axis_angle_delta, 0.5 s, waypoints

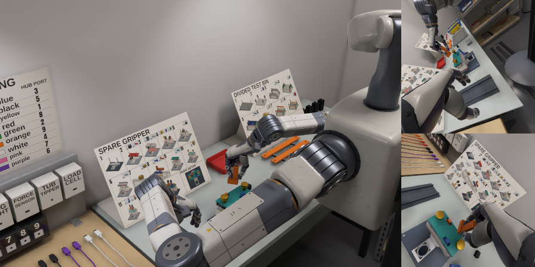R 503 -18 167, -3 6 -100, 91 42 0, 5, tips 15 31 124, 19 57 125, 6 45 62, -10 41 57, -22 42 51. L 415 297 168, 0 0 -100, -8 100 0, 67, tips 15 -6 124, 24 -88 126, 7 -88 126, -10 -40 66, -22 -39 59. Base. Camera -325 947 1059, 63 -60 -50, -69 -72 0

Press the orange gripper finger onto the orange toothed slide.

right position: -2.2 4.4 -1.3; rotation: 0.00 -0.01 -1.00 24.7; gripper: 0.0; thumb: 0.4 2.1 -0.7; index: 0.1 -2.2 -1.0; middle: 0.0 0.0 0.0; ring: 0.0 0.0 0.0; little: 0.1 -0.1 0.0
left position: 0.0 0.0 0.0; gripper: 6.7; thumb: 0.0 0.0 0.0; index: 0.0 0.0 0.0; middle: 0.0 0.0 0.0; ring: 0.0 0.0 0.0; little: 0.0 0.0 0.0
base: 0.0 0.0 0.0
